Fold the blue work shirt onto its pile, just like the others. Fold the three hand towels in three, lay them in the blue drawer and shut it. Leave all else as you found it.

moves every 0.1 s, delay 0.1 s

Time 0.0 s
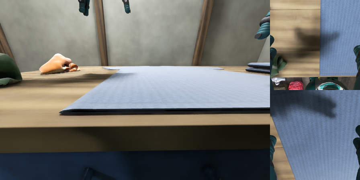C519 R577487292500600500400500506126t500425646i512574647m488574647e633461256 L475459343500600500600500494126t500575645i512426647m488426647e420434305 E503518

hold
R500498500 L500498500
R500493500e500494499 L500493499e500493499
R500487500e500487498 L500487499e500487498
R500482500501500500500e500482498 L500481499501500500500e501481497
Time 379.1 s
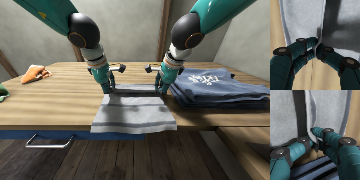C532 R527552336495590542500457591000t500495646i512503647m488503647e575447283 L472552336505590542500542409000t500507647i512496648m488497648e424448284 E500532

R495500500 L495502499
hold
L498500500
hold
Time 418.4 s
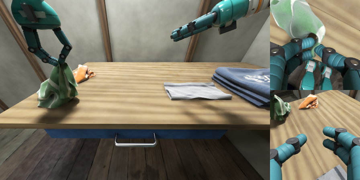C532 R535501336420542543547500588026t500478646i512521647m488521647e615439256 L436517327498600506593499537000t500507643i512491645m488491645e388475269 E500532

L508467502503500498500
L509468502503500498500e503480502
L509468503503500498500e503476501
L509468502503500499500i500510496
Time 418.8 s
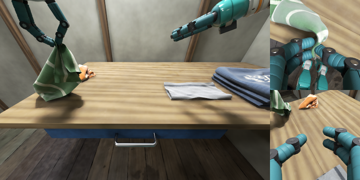C532 R535500336420542543548500588026t500478646i512521647m488521647e616439256 L440502328501599511593495537000t500507643i512491645m488491645e389465270 E500532

L511470501503501499500
L513469501503501498500e506478502
L514469502503500498500e507476502
L515468502504500498500e510481504
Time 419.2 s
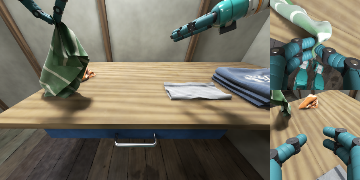C532 R535501336420542543547500588026t500478646i512521647m488521647e615439256 L445488328504599515593491536000t500507643i512492645m488491645e392456271 E500532

L518470502503500498500e513482505
L519470503503500498500e514477503
L519471503503500499500e515478503
L520470502503500499500
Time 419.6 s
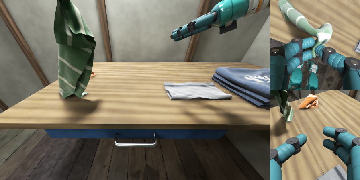C532 R535500336420542543547500588026t500478646i512521647m488521647e615439256 L452475329506598520593487536000t500507643i512492645m488491645e397447272 E500532

L520472502503500498500m500510496
L521473502504500498500e516482503
L522474502504500498500e517478501
L523475502503500498500e519480501
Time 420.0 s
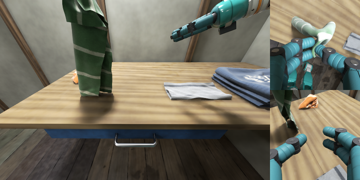C532 R535501336420542543547500588026t500478646i512521647m488521647e615439256 L461462330509596525592483535000t500508643i512492645m488491645e404439274 E500532

L523476503503500499500e520484503
L524478503503500499500
L525479503503500499500m500510496
L526476502504500499500
